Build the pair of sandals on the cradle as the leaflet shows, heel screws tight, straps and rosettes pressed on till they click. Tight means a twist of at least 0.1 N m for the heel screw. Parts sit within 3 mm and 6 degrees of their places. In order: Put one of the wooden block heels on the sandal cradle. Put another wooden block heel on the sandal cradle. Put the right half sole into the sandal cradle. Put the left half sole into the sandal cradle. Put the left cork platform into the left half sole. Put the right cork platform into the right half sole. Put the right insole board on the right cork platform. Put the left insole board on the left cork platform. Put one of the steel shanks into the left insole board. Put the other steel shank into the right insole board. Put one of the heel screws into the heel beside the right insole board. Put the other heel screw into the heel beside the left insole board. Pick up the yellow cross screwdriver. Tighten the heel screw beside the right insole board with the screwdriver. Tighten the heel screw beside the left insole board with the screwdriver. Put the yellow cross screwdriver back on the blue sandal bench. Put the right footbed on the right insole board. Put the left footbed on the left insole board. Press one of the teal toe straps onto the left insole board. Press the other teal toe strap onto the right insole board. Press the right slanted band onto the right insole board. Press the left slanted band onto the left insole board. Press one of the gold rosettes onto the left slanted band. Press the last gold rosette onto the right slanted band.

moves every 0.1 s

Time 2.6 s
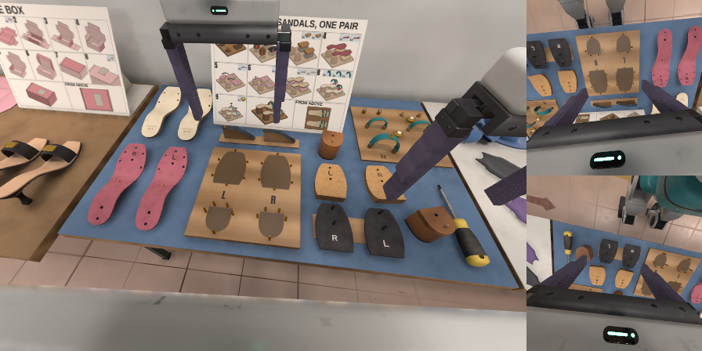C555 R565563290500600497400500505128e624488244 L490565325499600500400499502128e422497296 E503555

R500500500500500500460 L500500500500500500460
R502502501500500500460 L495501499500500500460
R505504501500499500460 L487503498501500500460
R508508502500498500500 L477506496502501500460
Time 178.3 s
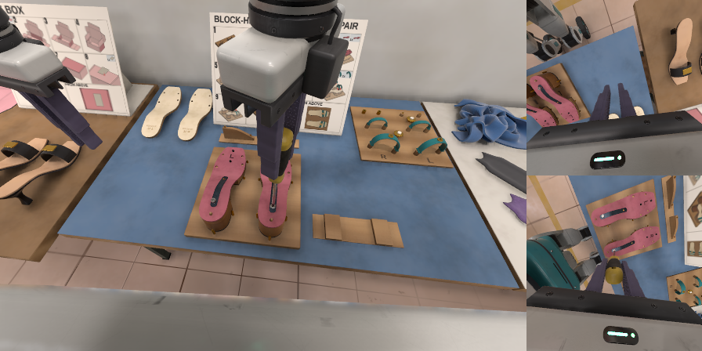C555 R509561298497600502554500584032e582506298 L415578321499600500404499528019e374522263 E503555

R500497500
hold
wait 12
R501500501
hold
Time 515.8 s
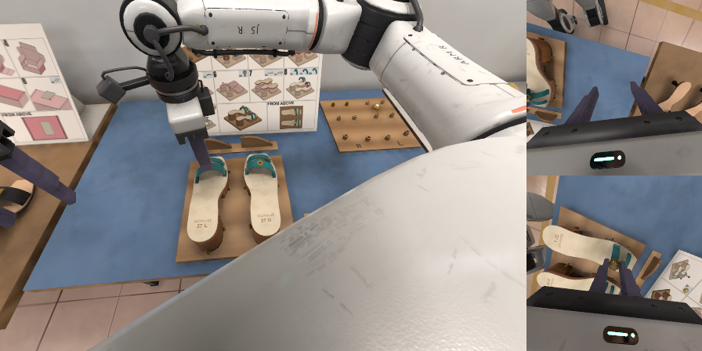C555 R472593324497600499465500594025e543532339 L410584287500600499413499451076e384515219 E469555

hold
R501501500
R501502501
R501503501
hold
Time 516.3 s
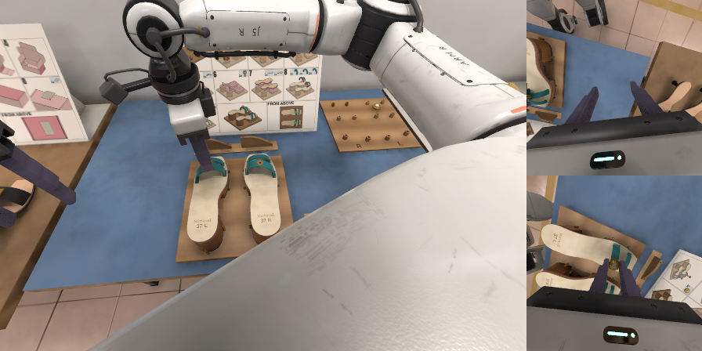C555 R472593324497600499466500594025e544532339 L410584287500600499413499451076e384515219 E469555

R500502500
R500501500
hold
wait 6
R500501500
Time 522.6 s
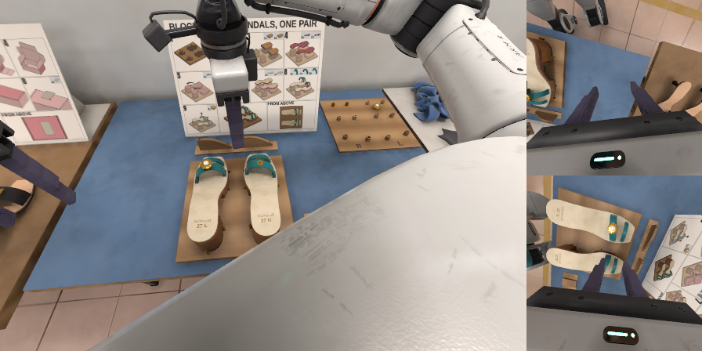C555 R492581333496600500481499598040e562528340 L410584287500600499413499451076e384515219 E469555

R544501518499509499500
R544500518499509499500
R544500518500509499500
R544500518500510499500
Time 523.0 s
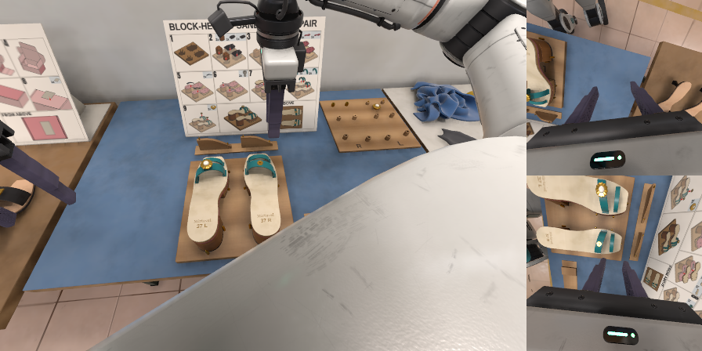C555 R511581341497600500495500600040e581530337 L410584287500600499413499451076e384515219 E469555

R544500519500510499500
R543501519500509500500e535500483
R543501518500509500500
R543502519500509499500
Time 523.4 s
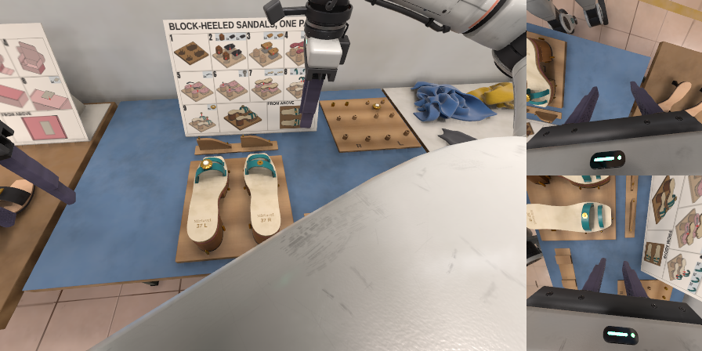C555 R530581349497600500509501600040e597531330 L410583287500600499413499451076e384515219 E469555

R543503520500508499500
R541504522500507500500
R540504523501506500500
R540506524501505499500
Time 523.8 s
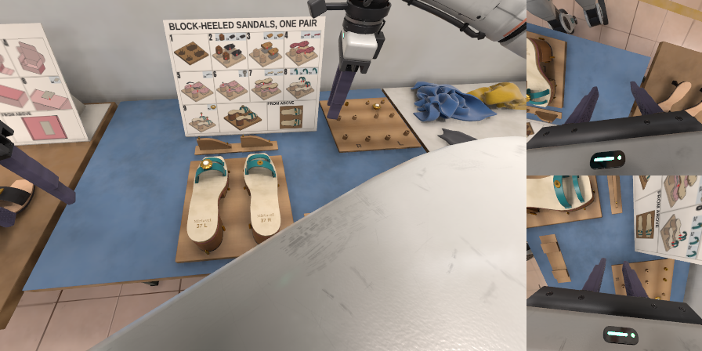C555 R548583359496600500519500598040e608533322 L410583287500600499413499451076e384515219 E469555

R539507525500504499500
R538508527500503499500
R537509529500502500500
R536510530
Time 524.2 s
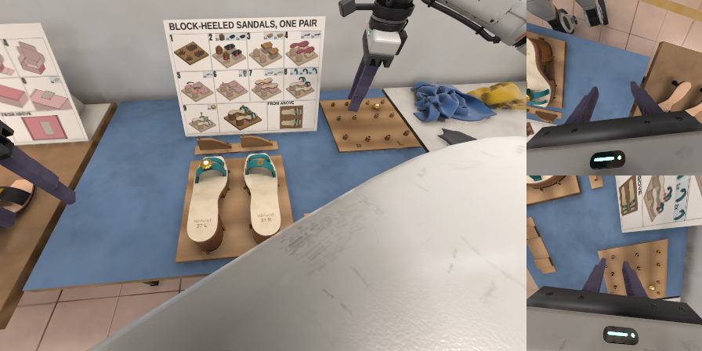C555 R564586371496600499523501597040e612534318 L410583287500600499413499451076e384515219 E469555

R535511530501501499500
R534511530
R534512531
R534511531e493499507
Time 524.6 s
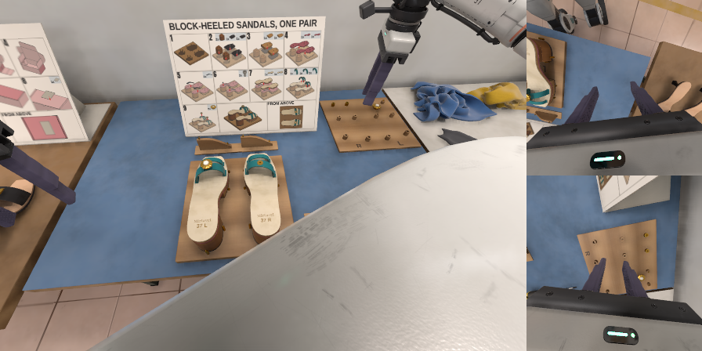C555 R579592385497600500524501597040e611535319 L410583287500600499413499451076e384515219 E469555

R534511531
R534511531
R533512532
R530514530
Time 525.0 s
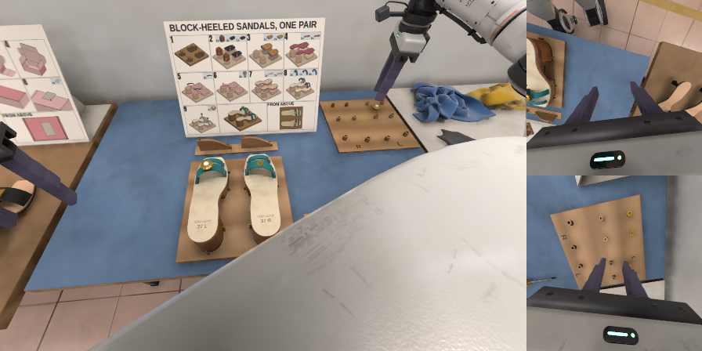C555 R594597398497600500524501597040e605536325 L410584287500600499413499451076e384515219 E469555

R527516527
R520520520
R512525513
R506525508
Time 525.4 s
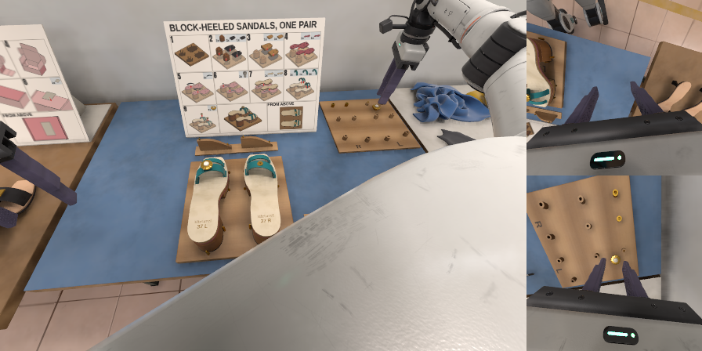C555 R602607405497600500524501597040e593538332 L410584287500600499413499451076e384515219 E469555

R502519504
R500511502
hold
hold
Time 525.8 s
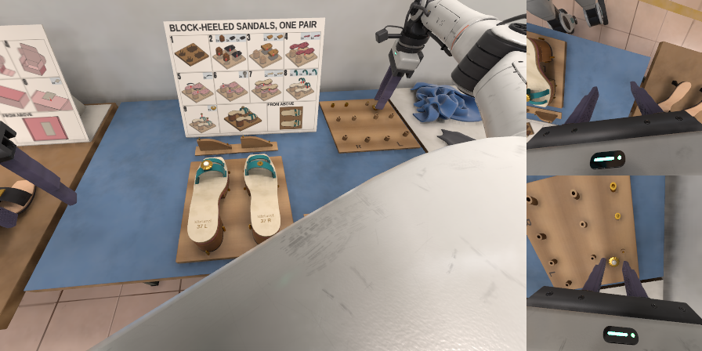C555 R602611406497600500524500597040e591540333 L410584287500600499413499451076e384515219 E469555

R499500500
hold
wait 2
R500501500
R501503500
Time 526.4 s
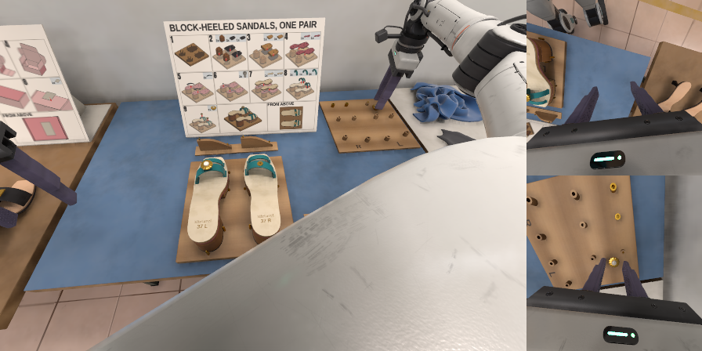C555 R602611406497600501524500597040e591540333 L410584287500600499413499451076e384515219 E469555

R500505500
R500505500
R500505500
R500506500
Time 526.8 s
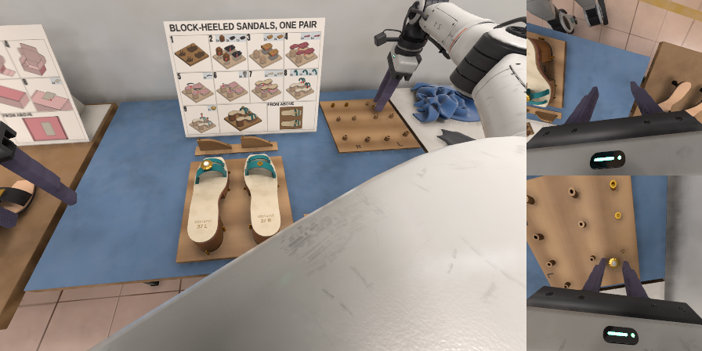C555 R602613406497600500524500597040e591541333 L410584287500600499413499451076e384515219 E469555

R499506500
R499505500
R500504499
hold
